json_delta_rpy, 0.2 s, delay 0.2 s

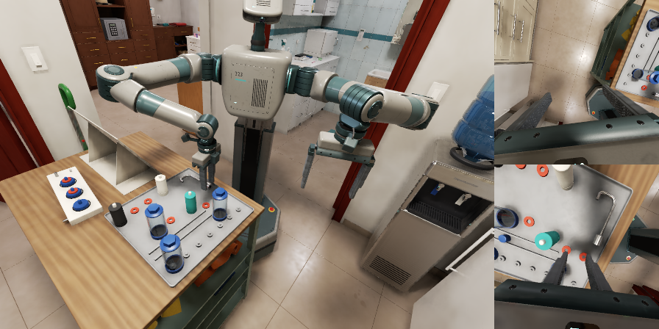R 474 -75 102, 0 -1 -100, -98 18 0, 45. L 587 347 297, 0 0 -100, 0 -100 0, 128. Base. Camera 1125 201 727, -79 -15 -60, -24 97 8

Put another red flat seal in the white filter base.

{"right": {"position": {"x": -2.3, "y": 2.1, "z": -14.9}, "rotation": {"roll": -0.4, "pitch": 0.1, "yaw": -0.1}, "grip": 0.38}}
